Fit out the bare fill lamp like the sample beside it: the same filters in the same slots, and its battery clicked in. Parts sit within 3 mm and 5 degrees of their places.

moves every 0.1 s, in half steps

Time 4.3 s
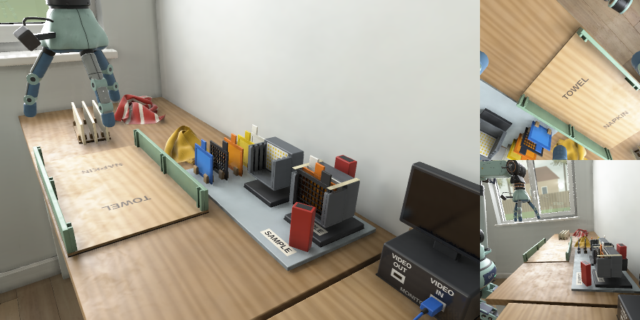C524 R437543399500600500432500573142t500418647i571541647m429541647e358474361

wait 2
R500502500
Re502490500
Re502482500
Re502478500
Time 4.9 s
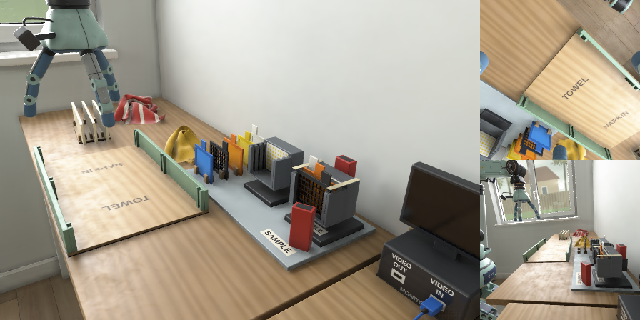C524 R436543399500600500432500573142t500418647i571541647m429541647e358472361

Re504476501
Re504472501
Re504470501
R500502500e506468501
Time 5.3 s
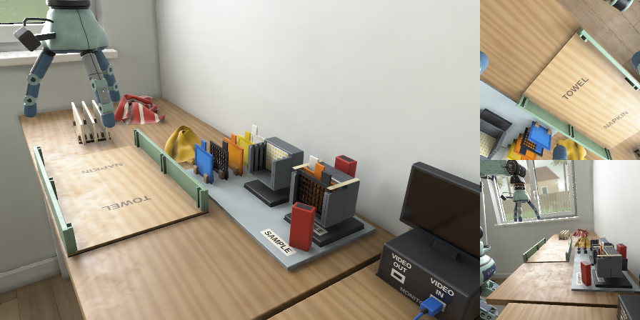C524 R436543399500600500432500573142t500418647i571541647m429541647e359467362

Re506464501
Re507462504
Re509462504
Re509460504
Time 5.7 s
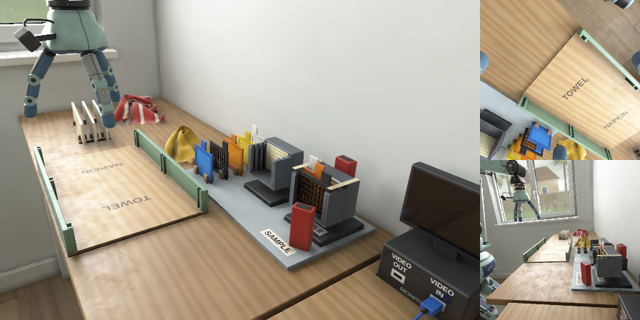C524 R437544399500600500432500573142t500418647i571541647m429541647e361459362

Re511458505
R500502500e513458505
Re513458505
Re515458506
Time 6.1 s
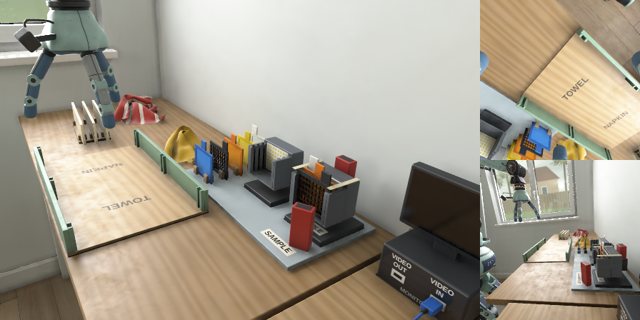C524 R437544399500600500432500573142t500418647i571541647m429541647e364450364

Re515456508
Re517458508
R500500500e515464506
Re513468505
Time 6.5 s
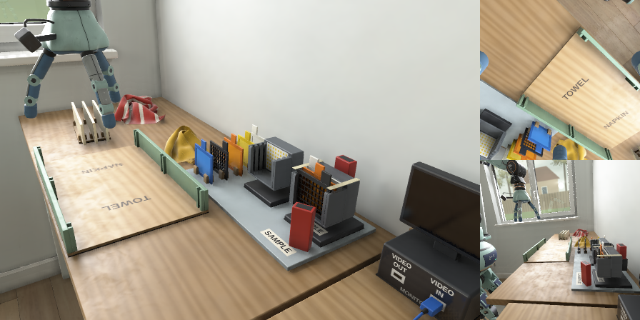C524 R437544399500600500432500573142t500418647i571541647m429541647e367441365

R498498500e511474505
R500496500e509478504
Re507486504
hold
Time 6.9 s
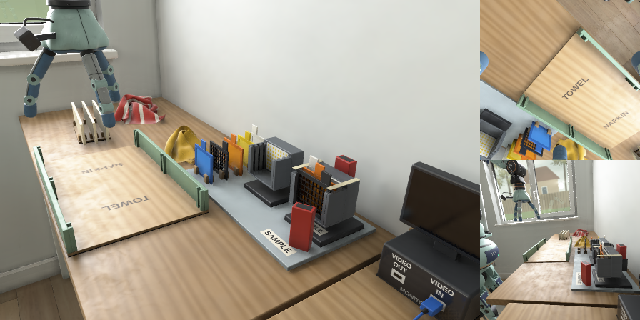C524 R437543399500600500432500573142t500418647i571541647m429541647e369436366

hold
hold
hold
hold
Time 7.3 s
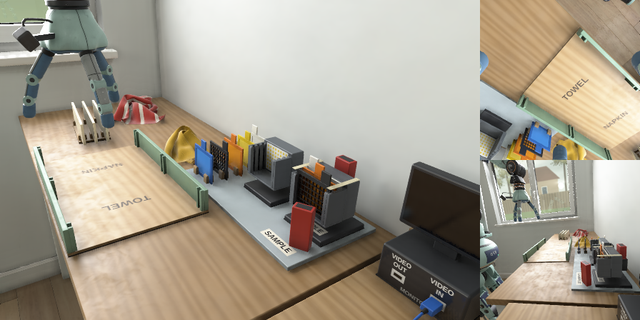C524 R436543399500600500432500573142t500418647i571541647m429541647e369436366

hold
hold
B505501500
B515502500
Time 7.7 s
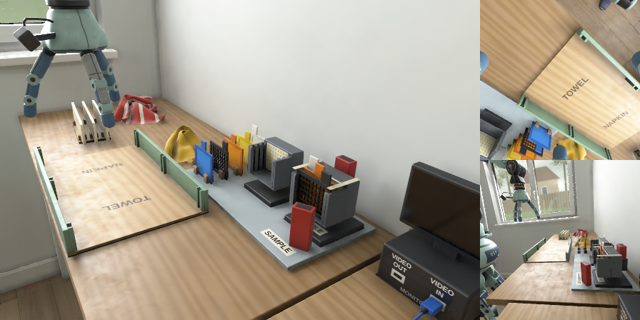C524 R437543399500600500432500573142t500418647i571541647m429541647e370436367

B529504500
B542506500
B552507500
B558508500
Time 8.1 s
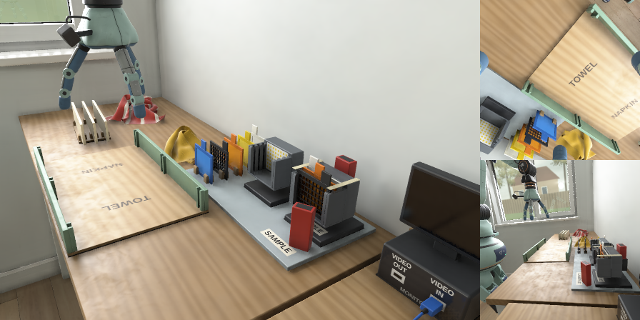C524 R447543412500600500432500573142t500418647i571541647m429541647e380436380

B561508500
B559508500
B556508500
B548507500
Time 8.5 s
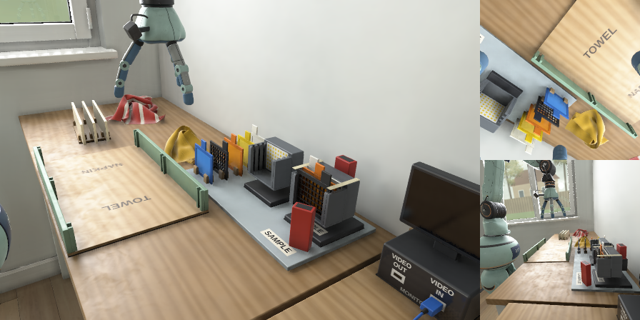C524 R464544433500600500432500573142t500418647i571541647m429541647e397436400

B538505500
B525503500
B511501500
R495496495
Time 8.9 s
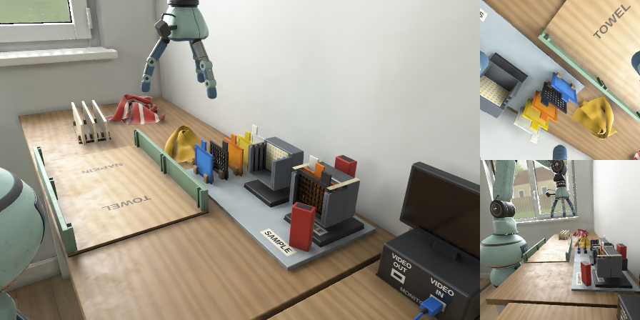C524 R472544443499600499432500573142t500418647i571541647m429541647e405436410

hold
hold
hold
hold
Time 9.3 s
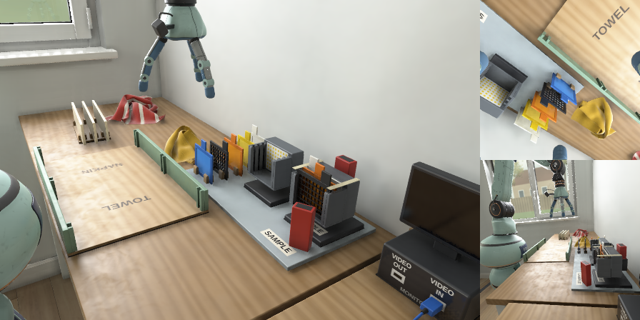C524 R471543442500600500432500573142t500418647i571541647m429541647e404436409

hold
hold
R509514515500516500500t500509500i492495500m508495500
R521532530500536500500t500512500i490494500m510494500
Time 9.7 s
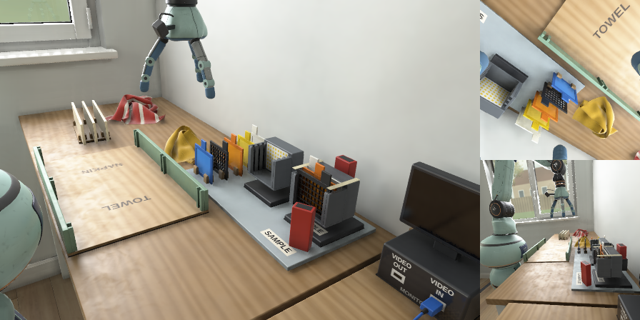C524 R472544443500600500435500576142t500420647i569540647m431540647e406437410

R529544540500558500500t500511500i490495500m510495500
R531546543500572500500t500508499i491495499m509495499
R529546542500578498500t500506500i491495500m509495500
R527544540500578498500t500505500i491494500m509494500
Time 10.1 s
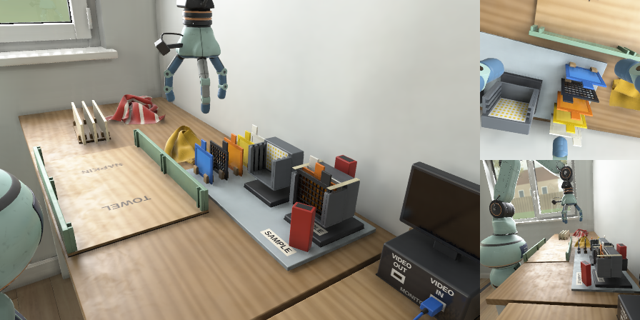C524 R478554452500600499480501598114t500434647i556532647m444532647e416442417

R526538537502576500500t500506500i490494500m510494500
R526538537502580500500t500507500i490494500m510494500
R526538537500580498500t500508500i490495500m510495500
R525540539500578498500t500508500i490494500m510494500
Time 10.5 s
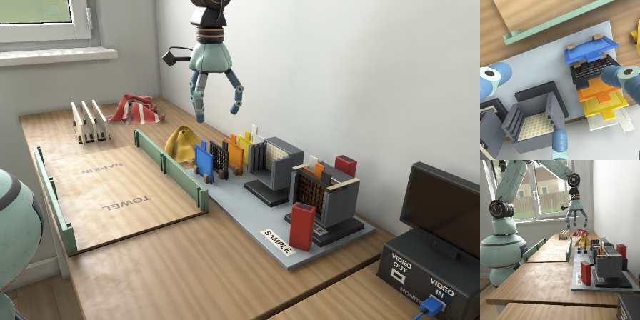C524 R484563460499600500539501592091t500442647i544525647m456525647e424449424

R527542542500576498500t500508500i490494500m510494500
R528546544500576498500t500508500i490494500m510494500
R527542540502560499500t500508500i489494500m511494500
R523532532502540500500t500511500i489494500m511494500
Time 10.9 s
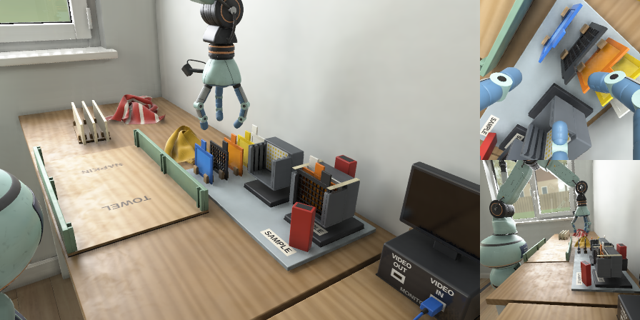C524 R490572469500600500580500560067t500452647i533519647m467519647e432458431

R512518517500520500500t500512500i489494500m511494500
Rt500512500i495497500m505497500
Rt500512500i496497500m504497500
Rt500512500
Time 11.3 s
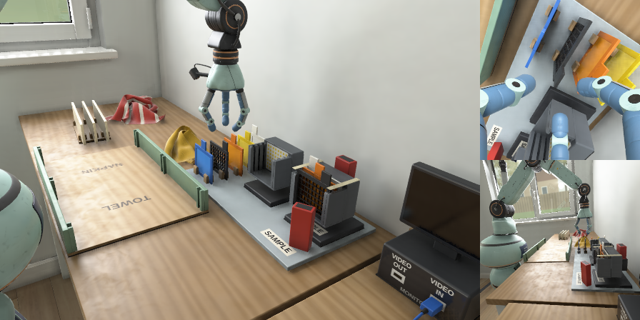C524 R491575472500600500585501552045t500464647i524514647m476514647e434460433

Rt500506498i490494496m510494496
R502500500t500504500i499500500m501500500
R502510500t500507498i491496497m509496497
R502528500t500514495i486492493m514492493
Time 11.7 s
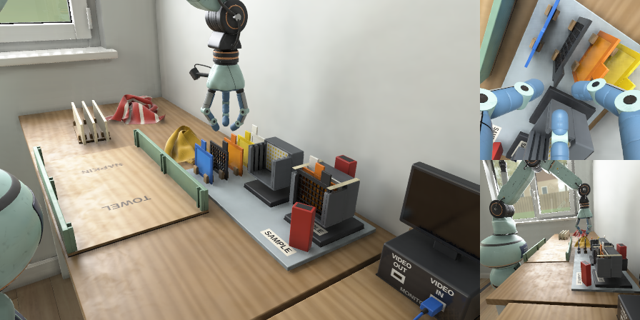C524 R492575472500600500585500552030t500475646i518511646m482511646e434461433

R502544500t500500501i503502501m497502501
R502552500502500500500
R500548500t500493503
R499534498
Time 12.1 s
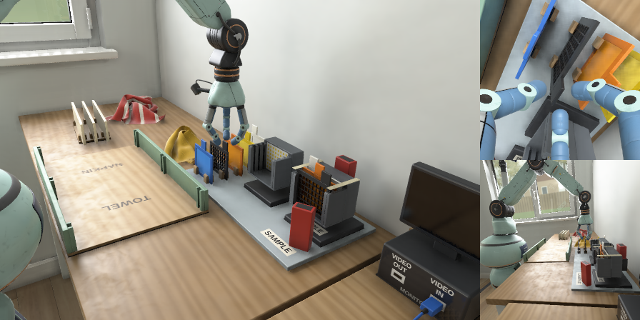C524 R492586472500600500585500552031t500476647i520511646m480511646e438466435

R499518498
R500506500
hold
Rt500505500i496498500m504498500
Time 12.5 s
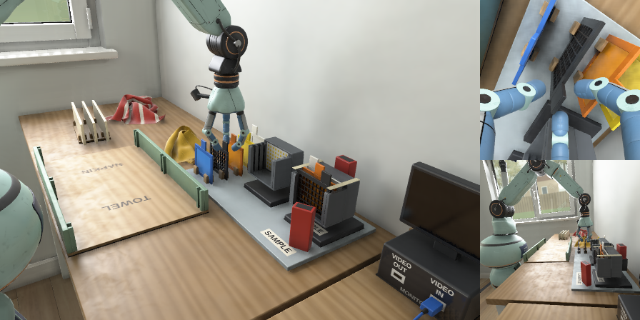C524 R492588472500600501585500552033t500475646i521512646m479512647e439467436

hold
Ri496497500m504497500
Rt500505500i496497500m504497500
Ri496497500m504497500
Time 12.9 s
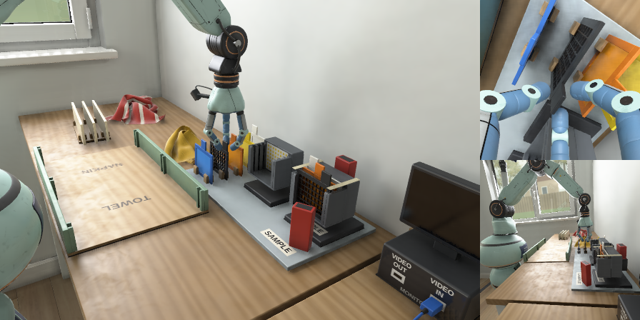C524 R492588472500600501585500552024t500480646i517510647m483510647e438467436

Rt500505500i496498500m504498500
Rt500505500i495498500m505498500
Rt500505500i495498500m505498500
Rt500505500i495497500m505497500
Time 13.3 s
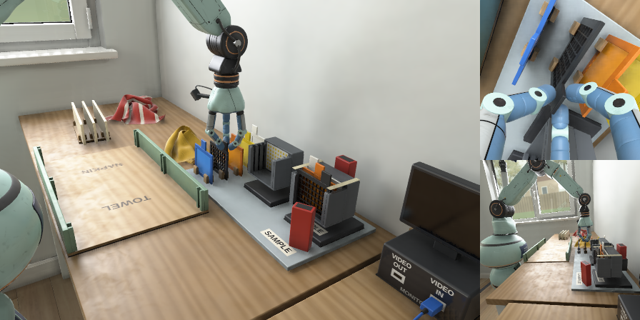C524 R492588472500600501585500552011t500487646i512507647m488507647e438467436

Rt500505500i495497500m505497500
Rt500499500i495497500m505497500
Rt500499499i500499499m506496499
Rt500506497i494495496m506495496
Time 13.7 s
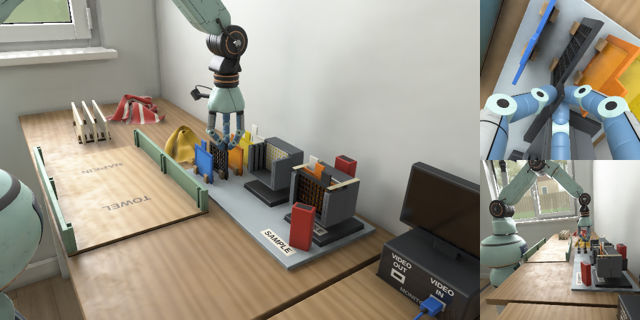C524 R492588472500600501585500552005t500487647i508505647m493505648e438467436

Rt500517492i482489487m517489487
Rt500526485i472484477m526484476
R500496500t500527483i470482474m529482473
R500480500
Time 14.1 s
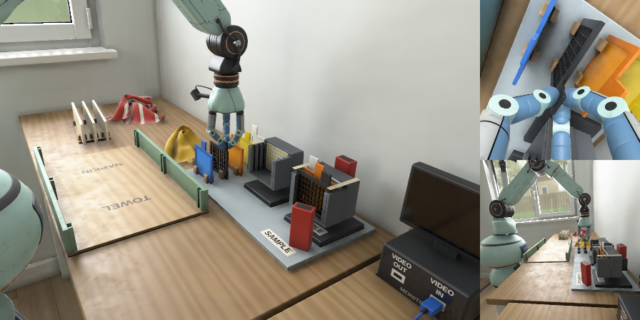C524 R492588472500600501585500552000t500491646i506505646m495505646e438467436

R500456498
R501428496
R499404496
R499386496
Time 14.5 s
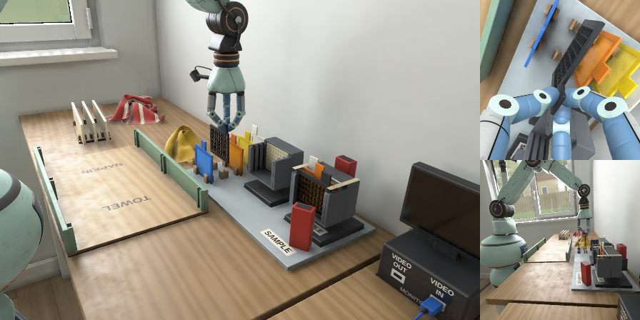C524 R492573471500600501585500552000t500491646i505505645m495505646e433459432

R506384491
R530410470498500500500
R557438446496500499500
R576470426495500497500
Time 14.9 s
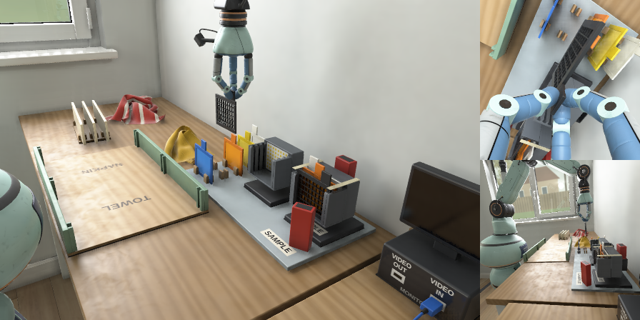C524 R498553465501600500585500552000t500491646i505505645m495505646e430453426

R585492416495500497500
R580504419497500497500
R574508425497498497500
R555516445
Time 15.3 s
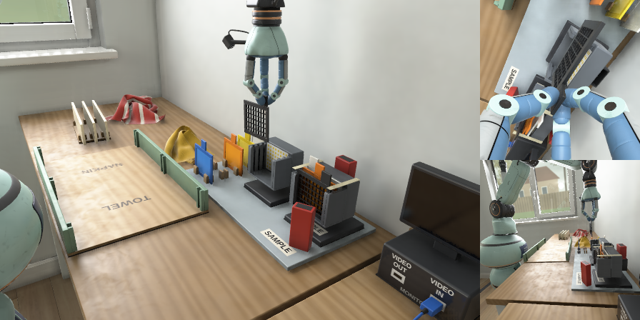C524 R516552447502600497585499553000t500491646i505505645m495505646e438458420

R530522470499500498500
R511516488
hold
hold
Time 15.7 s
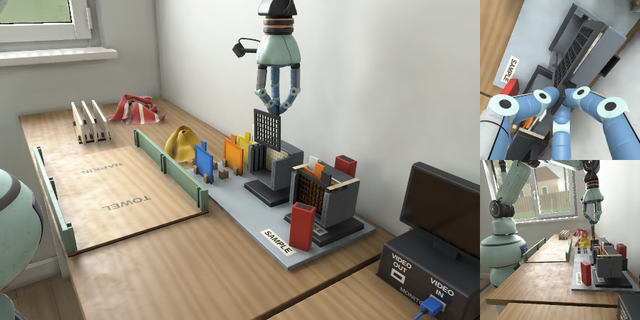C524 R520555443503600497585499553000t500491646i505505645m495505646e441460419

R500500500
R500502500
R500508502500502502500
R498514501499502504500
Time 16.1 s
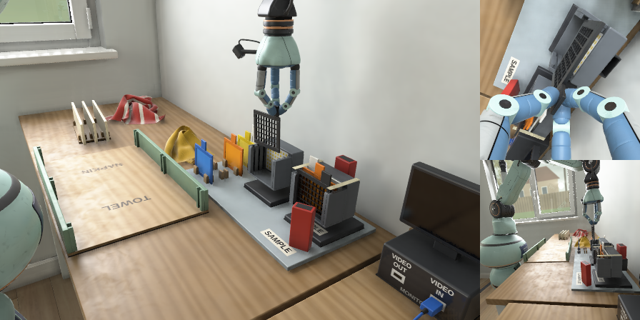C524 R519556443503600496585500552000t500491646i505505645m495505646e442461419

R497520503
R497524505
R500522498507500504500
R507518489513500507500
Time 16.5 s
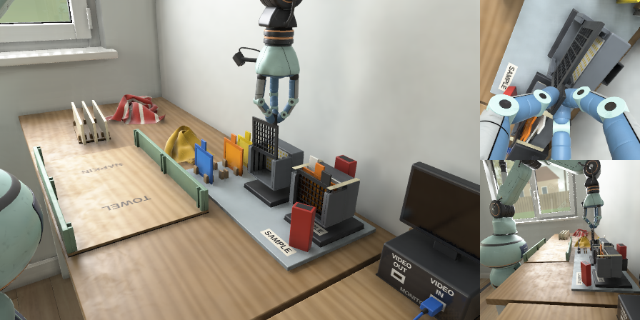C524 R519561443500600499585501552000t500491646i505505645m495505646e443463419

R507512489
R503504497504500501500
hold
hold
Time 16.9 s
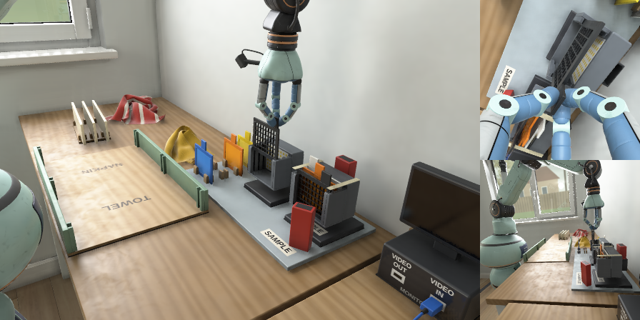C524 R520562443498600502585500552000t500491646i505505645m495505646e445464418

R500522500
R500546498
R500558500
R500558500
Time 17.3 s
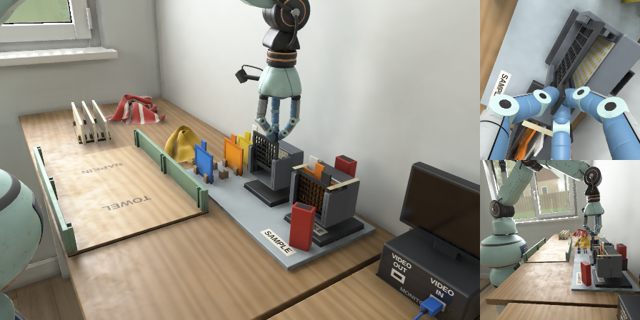C524 R520572443498600502585500552000t500491646i505505645m495505646e447467419

R500546500500500500500
R500528500t500520488i478486482m522486482
Rt500507497i492495495m508495495
Rt500499500i501500500m499500500
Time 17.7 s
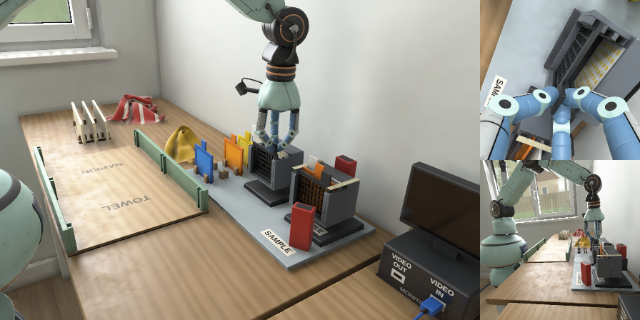C524 R520577443498600502585500552001t500490647i506505646m495505646e449470419

Rt500497500i503501500m497501500
Rt500495500i504502500m496502500
Rt500488499i510505500m489505500
Rt500488499i510505500m489505500
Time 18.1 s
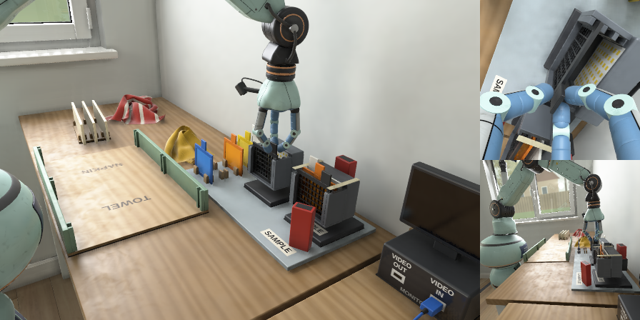C524 R520577443498600502585500552017t500481646i512508646m488508646e449470419

Rt500494500i508504501
R500498500i505502501
R500480500m498501501
R499458504t500498500i504501500m496502500
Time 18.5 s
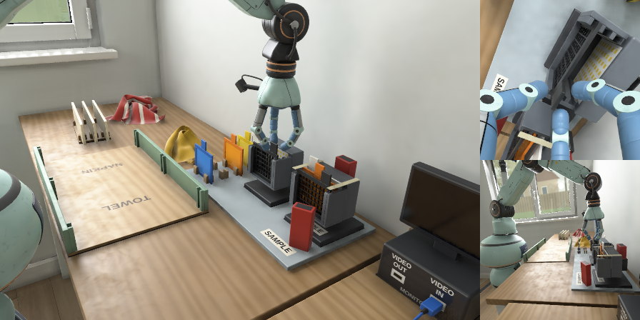C524 R520574443498600502585500552028t500478647i519511647m482511646e449469419

R488450522
R474460545m497501500
R461474575i501501500
R450490597498500500500
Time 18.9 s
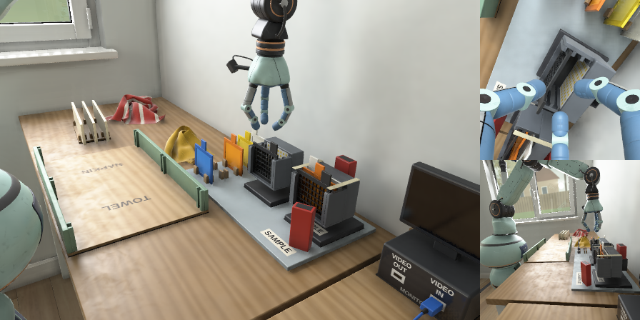C524 R513566455499600502585500552034t500475646i521512646m478513646e444464422

R445498608
R443502607498500500500
R444512604
R449526590500500498500
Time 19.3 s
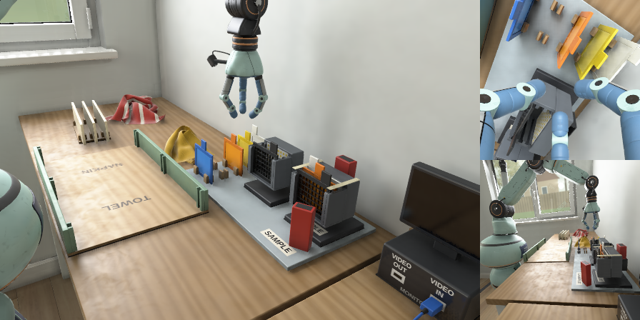C524 R501568477499600500585500552034t500475646i521512646m478513646e438465433

R463536565
R479540534500500500500
R493528513
hold
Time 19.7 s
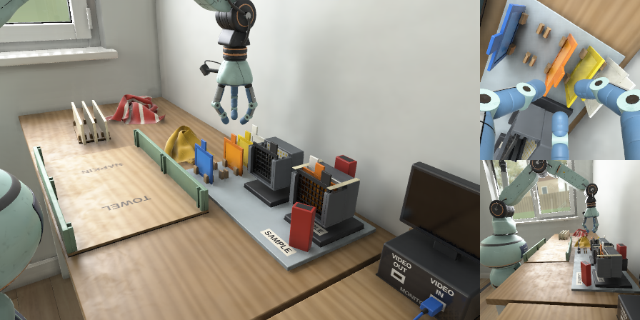C524 R497575484500600500585500552034t500475646i521512646m478513646e437468439

hold
hold
R502520499
R504540499
R504550501
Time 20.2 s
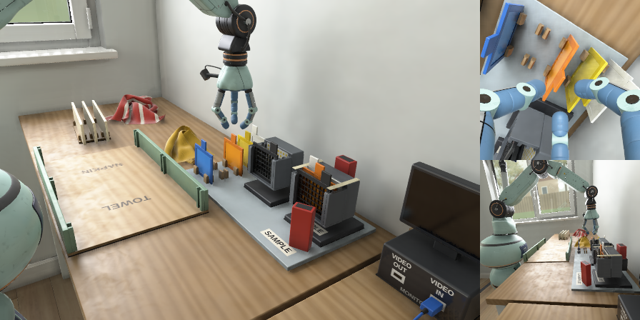C524 R497579484500600500585500552034t500475646i521512646m478513646e438470440

R500546500
R500538500
R500526498
hold
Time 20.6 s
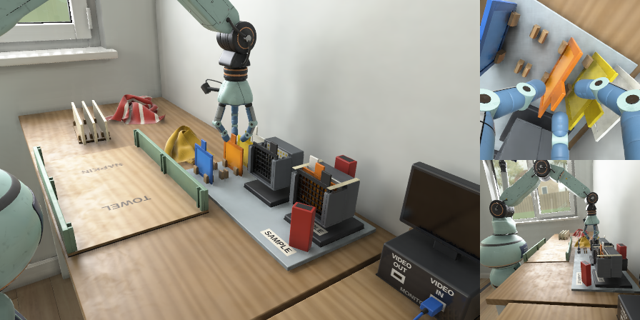C524 R497587484500600500585500552034t500475646i521512646m478513646e441475442

R500502500
hold
Rt500505500i496498500m504498500
hold
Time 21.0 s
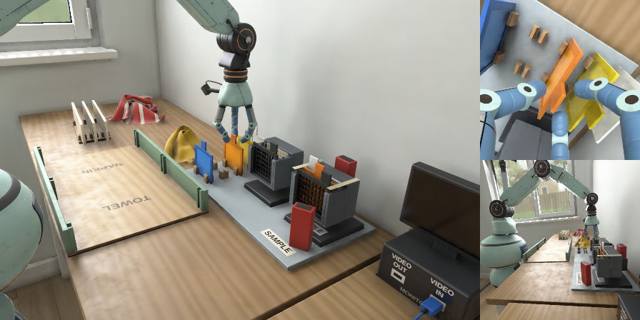C524 R497588484500600500585500552030t500478647i520512647m480512646e441475442

Rt500505500i496497500m504498500
Rt500505500i496497500m504498500
Rt500505500i496497500m504498500
Rt500505500i496498500m504497500
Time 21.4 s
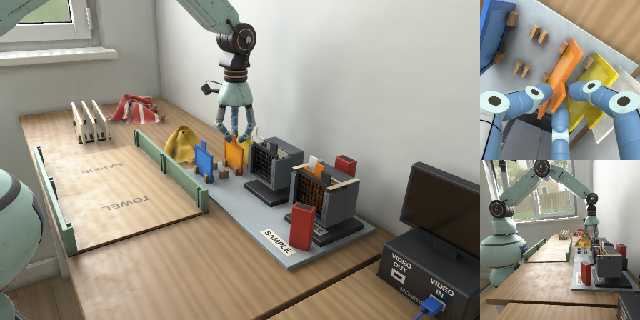C524 R497588484500600500585500552019t500484647i515509647m484509647e441475442

Rt500505500i495498500m504497500
Rt500505500i495498500m504497500
Rt500505500i495497500m504498500
Rt500505500i495497500m504498500
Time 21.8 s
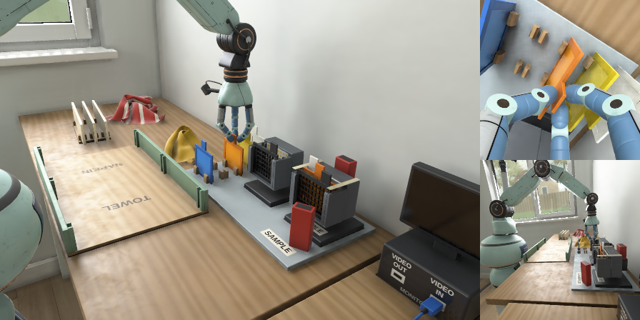C524 R497588484500600500585500552009t500489647i511507647m488507647e441475442

Rt500501500i499499500m501500500
Rt500510495i488492492m512492493
Rt500519488i477486482m523486483
Rt500525482i471482473m529482474
Ri475483477m524483478
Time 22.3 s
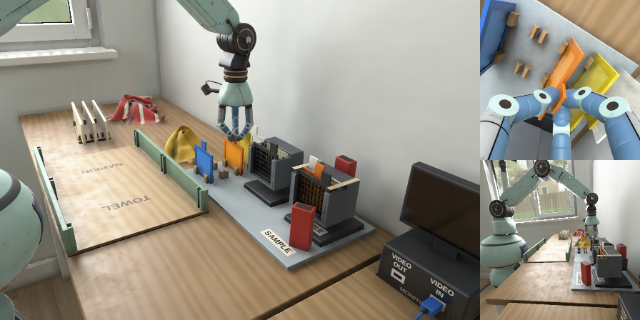C524 R497588484500600500585500552000t500491646i505505644m494505644e441475442

Rt500525483i475482478
Rt500524484i476482479
Rm523482479
hold
R500490500
R500470500
R500438500i477481479m523481480
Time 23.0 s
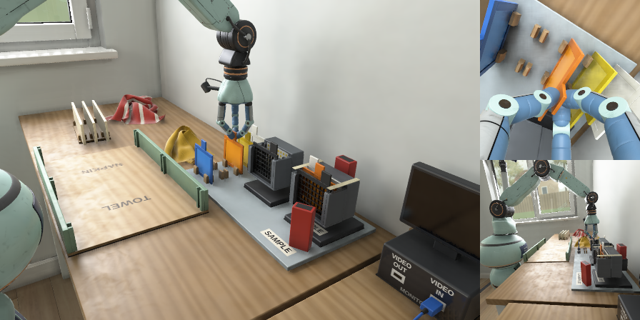C524 R497585484500600500585500552000t500491645i505505644m494505644e440473441

R502406500
R504384501
R502376499
R511378482
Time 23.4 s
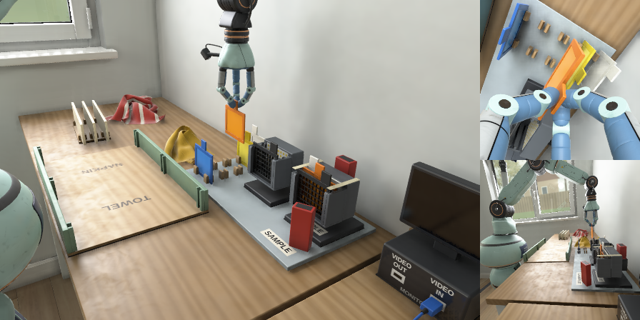C524 R498561484500600501585499552000t500491646i505505644m494505644e434463437

R525396457501500502500t500525483i478480479m522481479
R544428428505500503500
R560466406505500503500
R567492395505500503500
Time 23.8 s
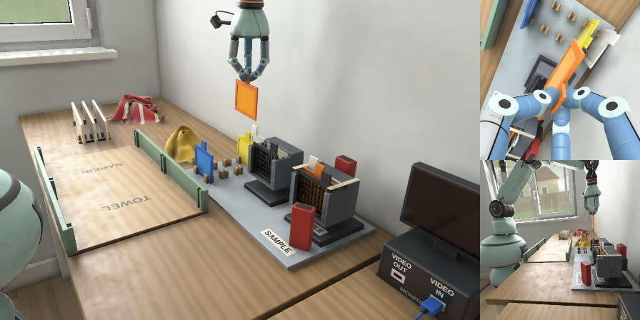C524 R507545470499600504585499552000t500491646i505505644m494505644e435458427

R568500397505500503500m521481480
R556510413
R536528439502500500500
R518542467
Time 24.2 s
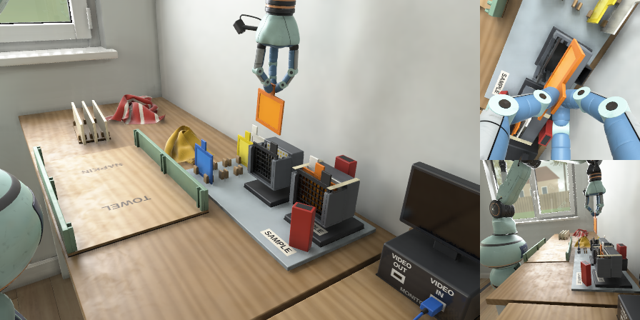C524 R518547452497600507585499552000t500491646i505505644m494505644e442461419

R504548491t500526482i479480480m520480480
R500538500
R500518502
hold
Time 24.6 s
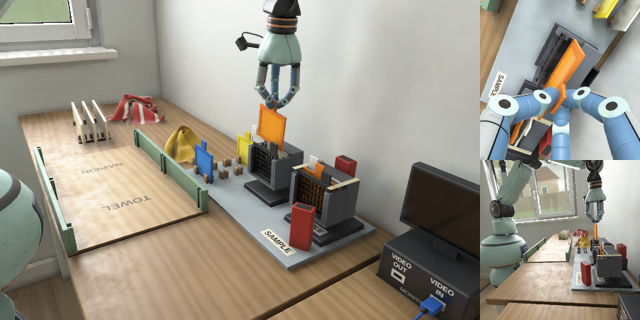C524 R519555451497600507585499552000t500491646i505505644m494505644e444463419

hold
hold
R500508500498498500500i480480481m519480481
R500518498
R503526497
